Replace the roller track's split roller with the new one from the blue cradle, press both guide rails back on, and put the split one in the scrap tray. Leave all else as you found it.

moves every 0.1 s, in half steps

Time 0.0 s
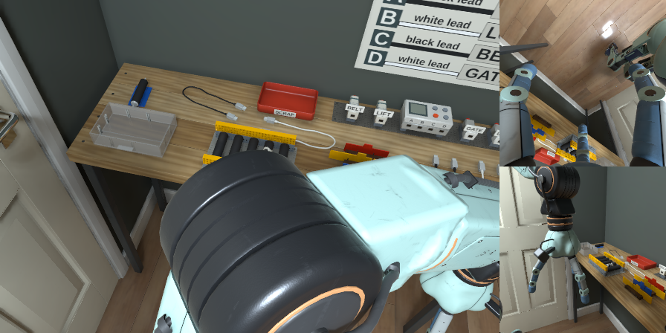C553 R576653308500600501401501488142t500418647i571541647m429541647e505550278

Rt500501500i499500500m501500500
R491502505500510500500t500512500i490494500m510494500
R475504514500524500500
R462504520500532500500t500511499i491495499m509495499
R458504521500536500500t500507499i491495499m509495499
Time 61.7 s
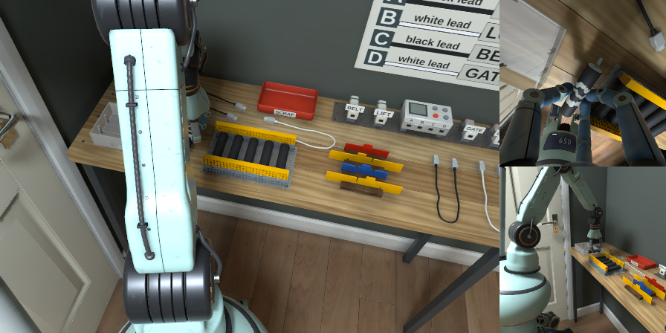C553 R470682421500600500598500480017t500475647i508509642m492509642e473559360

R538456528499488498500
R543470531501476498500
R545482530501468498500
R545488532501466498500
R548492534503464497500
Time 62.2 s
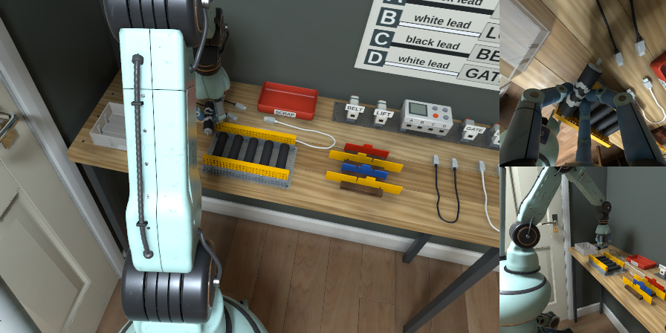C553 R481674430501600501600499503017t500475647i508509642m492509642e476559361

R548498534503464495500
R547500532501466496500
R547500532501466498500
R548500534503464497500
R548500534503464497500
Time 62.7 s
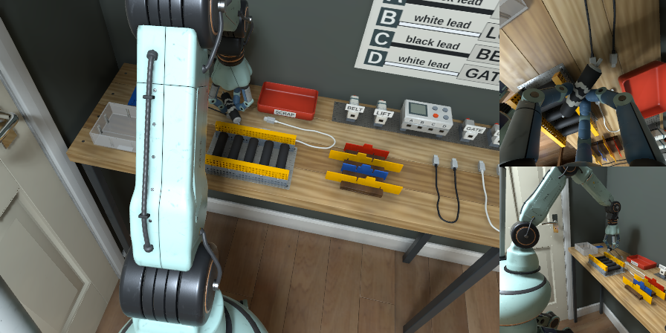C553 R496674440504600505592495539017t500475647i508509642m492509642e481562366

R547500532503464497500
R548500534503464497500
R547502532501466498500
R548500534503466495500
R548500534503464495500
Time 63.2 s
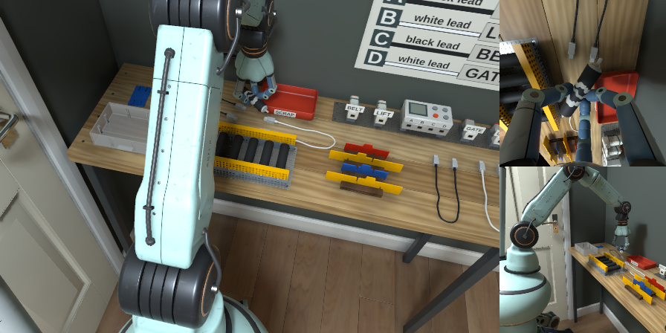C553 R509674449505600508574491567017t500475647i508509642m492509642e486567371

R547500532501464498500
R550502533501464498500
R548502534503466497500
R547500532503466497500
R548498534503464497500
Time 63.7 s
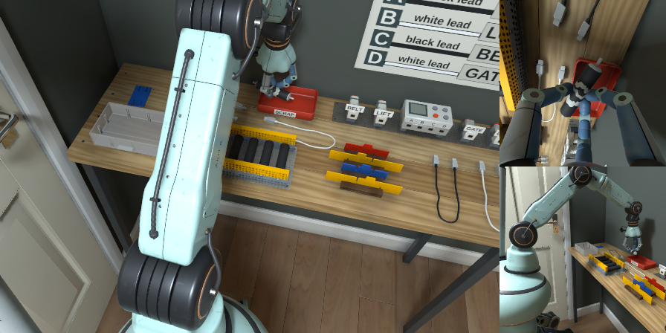C553 R522674458504599511547488588017t500475647i508509642m492509642e493574377

R548500534503464497500
R548502534503466497500
R542510527503472497500
R529524519501482498500
R516526512502490499500
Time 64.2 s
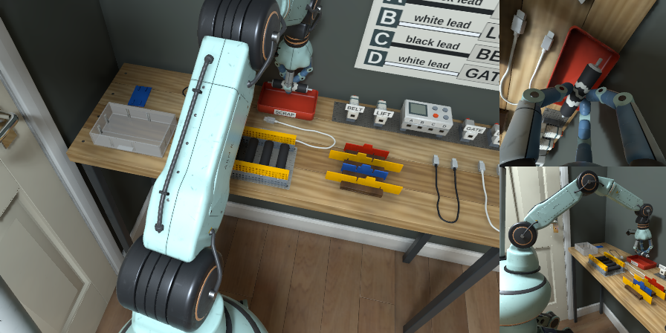C553 R533677465503599513523486596017t500475647i508509642m492509642e499583382

R506514505
hold
hold
R498518501
R498536501
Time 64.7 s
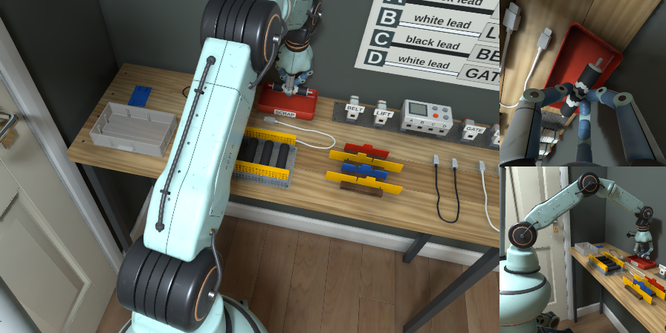C553 R533681466503599514522486596017t500475647i508509642m492509642e500584383

R498546499
R498546499
R500538500
R500528500
R500514500
